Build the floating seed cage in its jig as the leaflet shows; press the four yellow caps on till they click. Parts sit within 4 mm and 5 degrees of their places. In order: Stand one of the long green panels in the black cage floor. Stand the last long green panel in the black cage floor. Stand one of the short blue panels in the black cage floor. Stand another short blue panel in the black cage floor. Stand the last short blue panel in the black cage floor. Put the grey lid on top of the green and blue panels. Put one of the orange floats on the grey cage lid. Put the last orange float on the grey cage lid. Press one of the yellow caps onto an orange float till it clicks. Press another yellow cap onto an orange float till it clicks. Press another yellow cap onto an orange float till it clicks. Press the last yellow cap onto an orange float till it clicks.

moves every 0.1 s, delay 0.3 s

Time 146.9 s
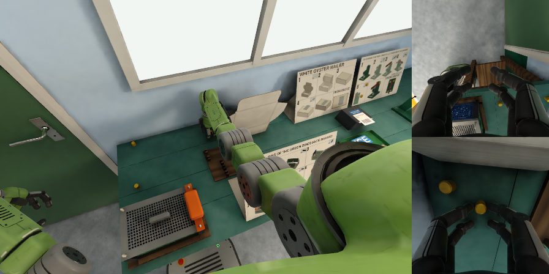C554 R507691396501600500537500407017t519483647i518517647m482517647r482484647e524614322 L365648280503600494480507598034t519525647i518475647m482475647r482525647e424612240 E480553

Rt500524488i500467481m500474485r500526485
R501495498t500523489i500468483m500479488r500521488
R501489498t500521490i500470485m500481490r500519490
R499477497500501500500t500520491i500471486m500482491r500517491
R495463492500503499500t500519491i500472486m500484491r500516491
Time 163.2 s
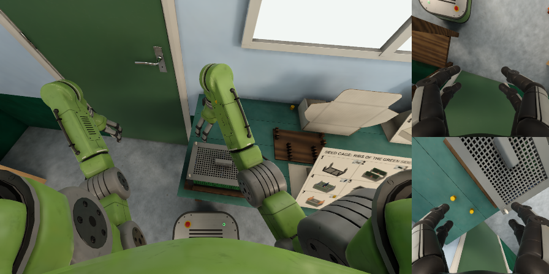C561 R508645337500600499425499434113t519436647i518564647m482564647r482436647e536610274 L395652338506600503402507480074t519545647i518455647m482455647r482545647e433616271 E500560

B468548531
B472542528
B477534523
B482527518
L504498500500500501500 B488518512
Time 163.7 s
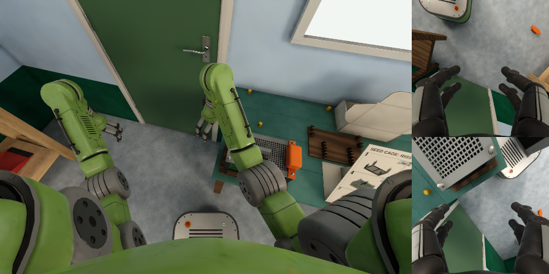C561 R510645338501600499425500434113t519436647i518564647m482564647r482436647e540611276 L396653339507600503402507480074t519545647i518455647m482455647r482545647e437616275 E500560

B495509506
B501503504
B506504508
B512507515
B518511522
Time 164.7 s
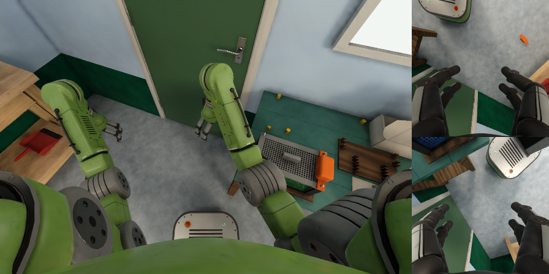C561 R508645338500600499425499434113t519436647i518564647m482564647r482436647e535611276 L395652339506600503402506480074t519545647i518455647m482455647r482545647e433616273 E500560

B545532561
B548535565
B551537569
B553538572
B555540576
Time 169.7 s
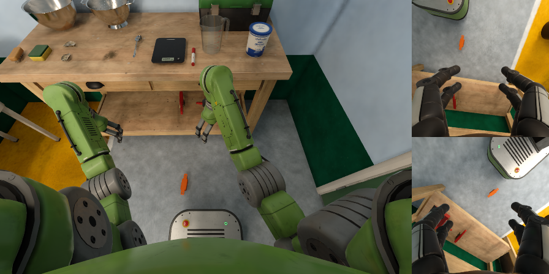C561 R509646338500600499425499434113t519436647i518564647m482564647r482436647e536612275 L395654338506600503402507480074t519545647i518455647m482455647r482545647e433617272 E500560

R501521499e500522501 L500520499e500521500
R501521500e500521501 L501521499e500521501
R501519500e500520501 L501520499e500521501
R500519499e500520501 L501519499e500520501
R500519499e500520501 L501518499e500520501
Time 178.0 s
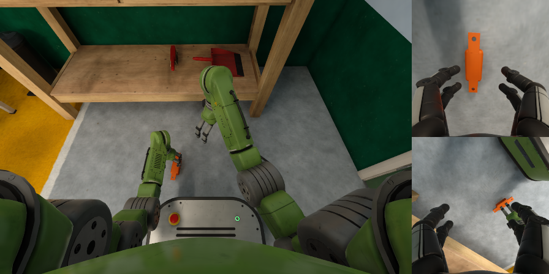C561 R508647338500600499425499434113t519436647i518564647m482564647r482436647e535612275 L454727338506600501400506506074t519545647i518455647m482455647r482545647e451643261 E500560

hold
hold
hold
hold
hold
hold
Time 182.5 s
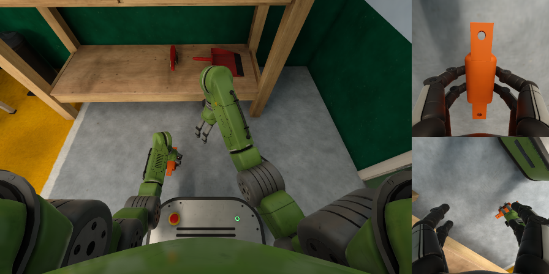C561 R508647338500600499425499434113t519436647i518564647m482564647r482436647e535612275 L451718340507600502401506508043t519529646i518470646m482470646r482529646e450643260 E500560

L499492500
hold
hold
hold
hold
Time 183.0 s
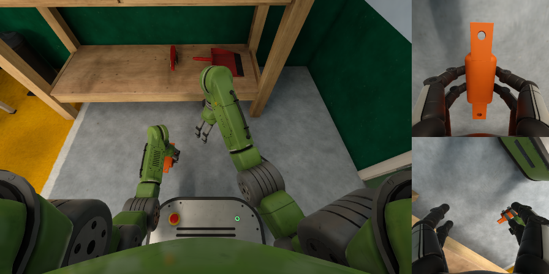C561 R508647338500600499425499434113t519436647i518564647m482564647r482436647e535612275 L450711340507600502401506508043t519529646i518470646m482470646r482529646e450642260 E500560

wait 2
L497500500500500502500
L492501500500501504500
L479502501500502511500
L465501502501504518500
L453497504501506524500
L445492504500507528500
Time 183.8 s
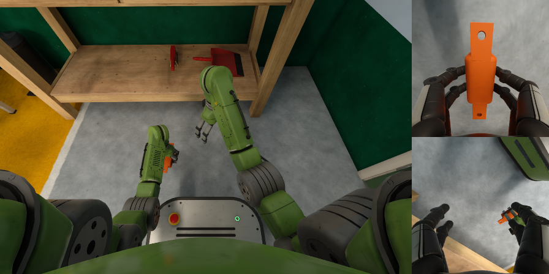C561 R508647338500600499425499434113t519436647i518564647m482564647r482436647e535612275 L445712340499600501400499509043t519529646i518470646m482470646r482529646e450642260 E500560

L444485505499507531500
L446479504499508532500
L450472505498509532500
L453467506497509533500
L458461507496510534500
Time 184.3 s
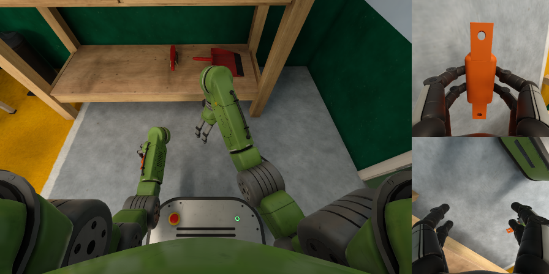C561 R508647338500600499425499434113t519436647i518564647m482564647r482436647e535612275 L415706343447585505418447523043t519529646i518470646m482470646r482529646e450642261 E500560

L463457506495510534500
L469452507495509534500
L476449508494509534500
L484447509493508535500
L492446510493507536500
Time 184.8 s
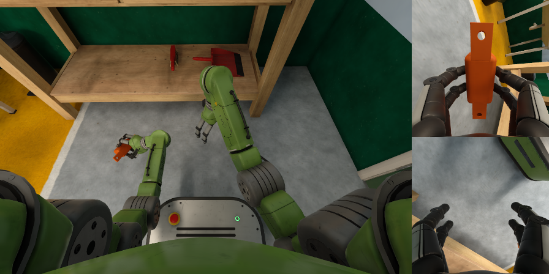C561 R508647338500600499425499434113t519436647i518564647m482564647r482436647e535612275 L395684346410541512467415540043t519529646i518470646m482470646r482529646e450642261 E500560

R500499500500499501500 L501445511493507536500
R498497500499498502500 L509445510494507535500
R494492499499494504500e501489502 L518448509494506536500e500502499
R490487499498489507500 L525452508495505536500
R487484499497486511500 L532454507496505536500
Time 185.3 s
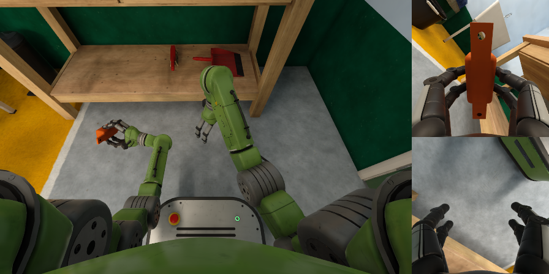C561 R508646338499600498426498433113t519436647i518564647m482564647r482436647e535612276 L393659351403488522522417551043t519529646i518470646m482470646r482529646e450643261 E500560

R484482499497484513500e502485507 L538456506498505536500e499502501
R483480499498482514500 L544463504499505535500
R483479499499482515500 L549470503500506534500
R484479500500483515500 L553477501502508534500
R483478500500483515500 L555482498504509533500
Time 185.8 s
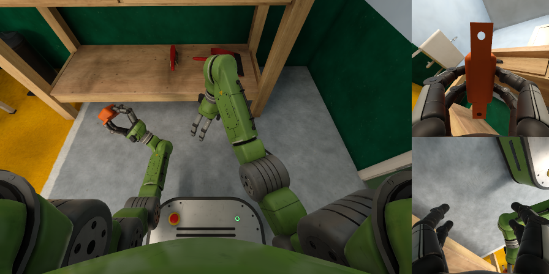C561 R500637338479597490452481414113t519436647i518564647m482565647r482436647e536604278 L413634355435432533573455551043t519529646i518470646m482470646r482529646e450644261 E500560

R482479499501483515500 L555491494505510532500
R483480499502484516500 L555498491505512531500
R485482498502486515500 L556505487505515529500
R487484498502488513500 L555511483505518527500
R491489498502492509500 L551517479504520526500
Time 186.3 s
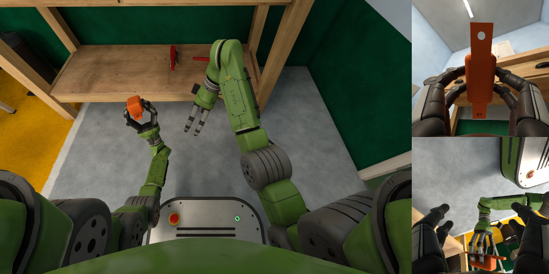C561 R490627338457588481488474404113t519436647i518564647m482565647r482436647e536600283 L442628353489407534594501533043t519529646i518470646m482470646r482529646e450645262 E500560

R495494499501496505500 L546522476502521524500
R498498499 L539523477501521520500
R500499500500500501500 L531521481500519516500
L520514487500513511500
L511507493500507506500
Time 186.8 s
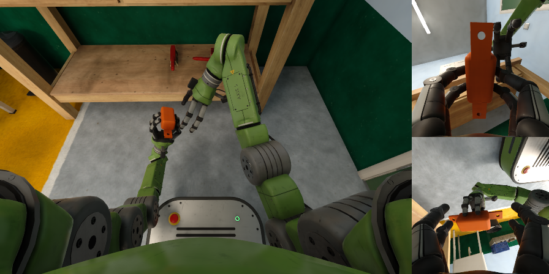C561 R487623338449583478501475403113t519436647i518564647m482565647r482436647e536600285 L468638342537411526592539499043t519529646i518470646m482470646r482529646e448645261 E500560

L504501497500503503500
hold
hold
hold
hold
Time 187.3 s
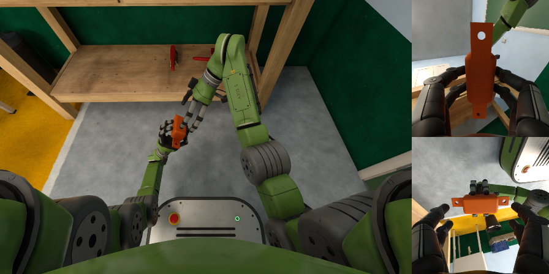C561 R487623338449583478501475403113t519436647i518564647m482565647r482436647e536601285 L472641339547414522588546491043t519529646i518470646m482470646r482529646e448646261 E500560

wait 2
R497503498
R494508497
R491514495
R488519494501500500500
R486521493
R487520494
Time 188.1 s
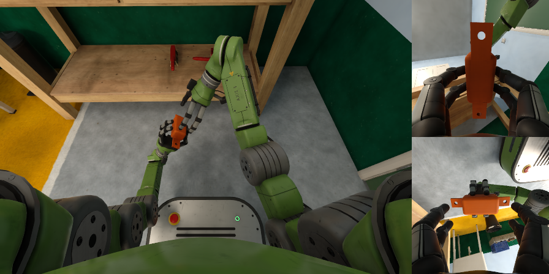C561 R484626337449583478501475403113t519436647i518564647m482565647r482436647e536604285 L472641339547415522588546491043t519529646i518470646m482470646r482529646e448645262 E500560

R490516495
R493511497
R496505498
hold
hold
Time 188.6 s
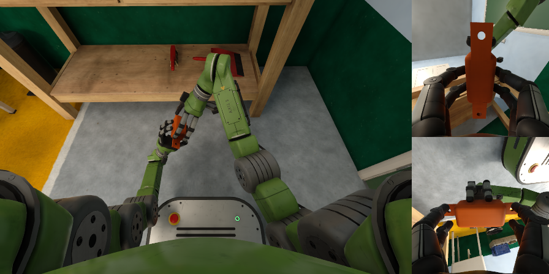C561 R478636335449583479501476403113t519436647i518564647m482565647r482436647e534612283 L472641339547414522588546491043t519529646i518470646m482470646r482529646e448645262 E500560

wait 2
Rt500505500i500495500m500495500r500505500
Rt500511500i500489500m500489500r500510500
Rt500511500i500488500m500489500r500511500
Rt500508500i500488500m500489500r500511500
Rt500505500i500495500m500495500r500504500
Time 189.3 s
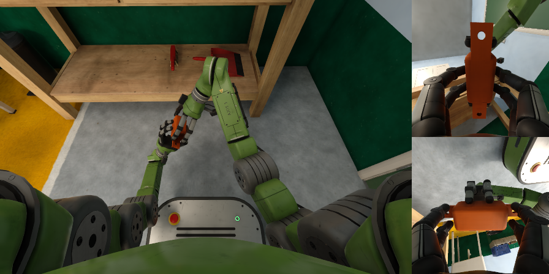C561 R478636335449583479501476403099t519443647i518558647m482558647r482442647e533612283 L472641339547414522588546491043t519529646i518470646m482470646r482529646e448645262 E500560

Rt500498501i500492501m500493501r500507501
Rt500509501i500477500m500477500r500523500
Rt500521500i500462496m500462496r500538496
Rt500525499i500459495m500460495r500542495
Rr500542494
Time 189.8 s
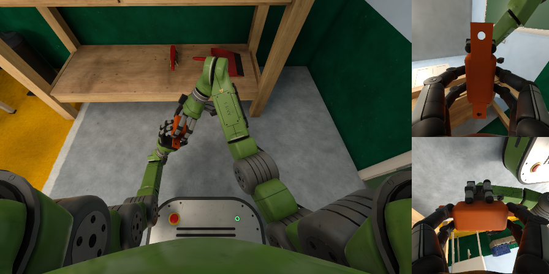C561 R478636335449583479501476403091t519445648i518553647m482553647r482446647e534612283 L472641339547415522588546491043t519529646i518470646m482470646r482529646e448645262 E500560

hold
Rt500523499
hold
Lt500487496i500519495m500518495r500482495
Lt500501500i500501500m500501500r500499500
Li500499500m500499500r500501500
Lt500501500i500499500m500499500r500501500
Lt500501500i500498500m500499500r500501500
Lt500502500i500498500m500498500r500502500
Lt500509500i500491500m500491500r500509500
Lt500515500i500487500m500486500r500515500
Li500487500m500486500r500514500
Lm500491500r500509500
hold
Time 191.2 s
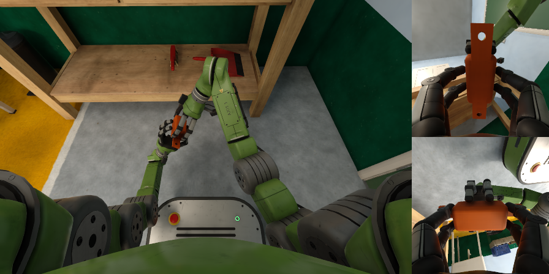C561 R478637335449583479501476403090t519446647i518552647m482552647r482447647e533612283 L472641339547414522588546491063t519540646i518461646m482461646r482539646e448645262 E500560

hold
hold
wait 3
R503495500 L499501499
R506490502 L497503499
R510483504 L493505498
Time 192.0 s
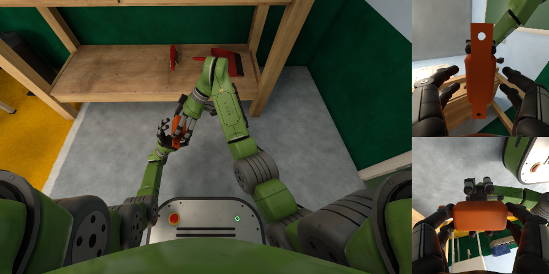C561 R478636335449583479501476403090t519446647i518552647m482552647r482447647e534612283 L472641339547414522588546491078t519547646i518453646m482452646r482547646e448645262 E500560

R513478505 L489508497
R512480504 L485507499501499499500
R509485502500500499500 L482502502502496498500
R505492501 L476491509504490495500
L469480514507484492500
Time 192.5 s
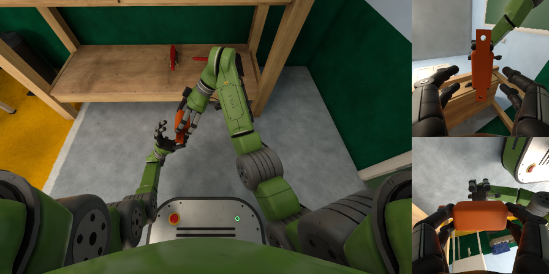C561 R483628337449583479500476403090t519446647i518552647m482552647r482447647e535606284 L467645338546414522589546491079t519547646i518453646m482452646r482547646e446645265 E500560

R500499500 L461471518508479489500
L455466518508476486500
L450465516507476484500
R501500499501500499500 L447468513506477483500
R503504498502500495500 L444470508505478482500
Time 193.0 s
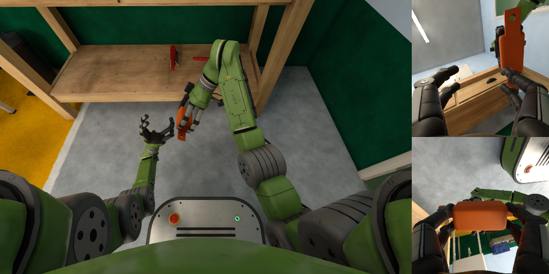C561 R484626337450584479500476403090t519446647i518552647m482552647r482447647e535604285 L448633346525406522592530524079t519547646i518453646m482452646r482547646e444644268 E500560

R505507498503500492500 L442472504505479481500
R506510497505500488500 L441475499505480480500
R506512496506500486500 L441476494506482479500
R506512496506500485500 L443480489506484478500
R507513496506500484500 L443483486507485477500
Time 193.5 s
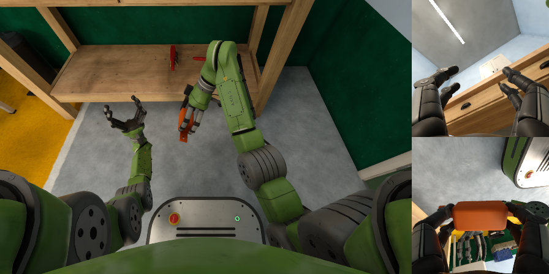C561 R487630336462591484497482402090t519446647i518552647m482552647r482447647e534603282 L413617349482402513577494563079t519547646i518453646m482452646r482547646e442642271 E500560

R507513495506500484500 L444487482507486477500
R506513495506500485500 L445490479508487477500
R506512496506499486500 L446493475510488476500
R506511497506499487500 L448496472512488476500
R505508498504500491500 L452501468513489476500
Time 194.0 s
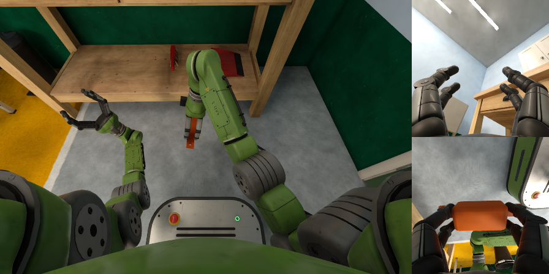C561 R491637335489599495494494400090t518446647i518552647m482552647r482447647e531601277 L382610340445417490548458577079t519547646i518453646m482452646r482547646e441640271 E500560

R503505499502500495500 L455505464514490476500
L459510462516490477500
R500499500500500499500 L461515461517489477500
L466521460519490476500
L470526459521490476500
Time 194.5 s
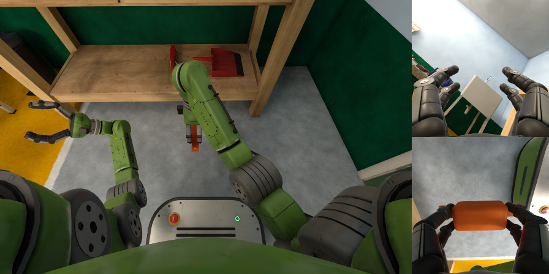C561 R493640334501600500494500400090t519446647i518552647m482552647r482447647e529602274 L359613323423448462513430570079t519547646i518453646m482452646r482547646e438638272 E500560

L474531459522489476500
L477536460524488476500
L483540463527488475500
L490543466529487475500
L498544473531487475500
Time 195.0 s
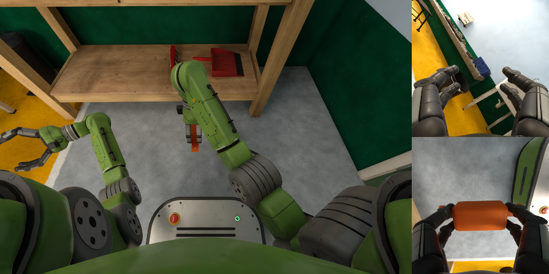C561 R493640335502600499494499400090t518446647i518552647m482552647r482447647e529601275 L343629302423502437467413537079t519547646i518453646m482452646r482547646e433636271 E500560

L505542480533487474500
L511537489535487474500
L515531498536487474500
L519520510538488474500
L521508519538489475500
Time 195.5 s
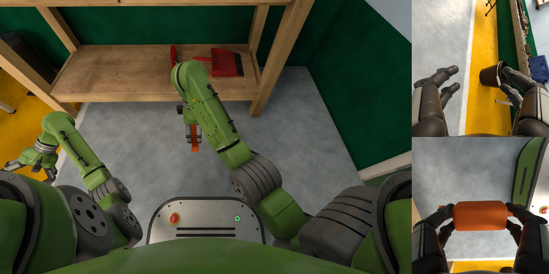C561 R493640335501600499494499400090t518446647i518552647m482552647r482447647e529601275 L343654289460575447425440472079t519547646i518452646m482452646r482547646e426633269 E500560

L521496522535491478500
L518488521529494482500
L513488513519496488500
L507493506510498494500
L503497502504499497500
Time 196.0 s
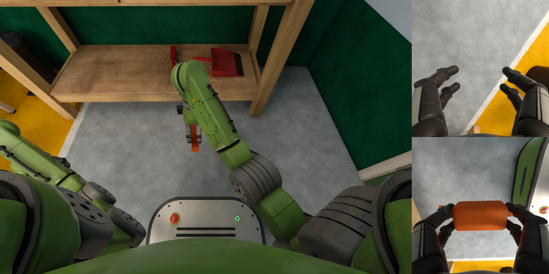C561 R493640335501600499494499400090t518446647i518552647m482552647r482447647e529601275 L353654299500600499420500440079t519547646i518452646m482452646r482547646e419623263 E500560

hold
Le502495498
hold
hold
hold
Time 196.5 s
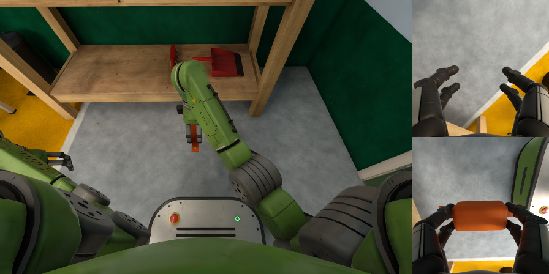C561 R493640335502600499494499400090t518446647i518552647m482552647r482447647e529601275 L355653300504600505421507439079t519547646i518452646m482452646r482547646e419620262 E500560

R501498499 L500498500
R501495499 L500495500e500495500
R500491500 L500491500e500491499
R500487500e499488501 L501487499e501488500
R500485499e500485500 L501485499e501486500
R501482499e500482500 L500481500e500482500
